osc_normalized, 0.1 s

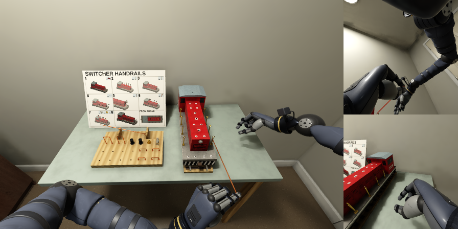R 565 -311 914, 4 64 -77, 100 0 6, 4, tips 15 32 125, 16 60 125, 6 43 74, -10 40 66, -21 39 59. L 277 -172 965, 39 -91 -10, -18 3 -98, 0, tips 15 -42 124, 17 -53 126, 7 -45 67, -10 -41 59, -21 -40 54. Base. Camera 135 -2 1375, 76 -2 -65, -2 -100 0

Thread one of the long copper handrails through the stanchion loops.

[0.000, 0.000, 0.000, 0.000, 0.000, 0.000, 0.91, 0.000, 0.000, 0.000, 0.000, 0.000, 0.000, 0.000, 0.000, 0.000, 0.000, 0.000, 0.000, 0.000, 0.000, 0.000, 0.005, -0.001, -0.004, 0.000, 0.001, -0.010, 1.00, 0.000, 0.000, 0.000, 0.000, 0.000, 0.000, 0.000, 0.000, 0.000, 0.000, 0.000, 0.000, 0.000, 0.000, 0.000, 0.000, 0.000, 0.000]
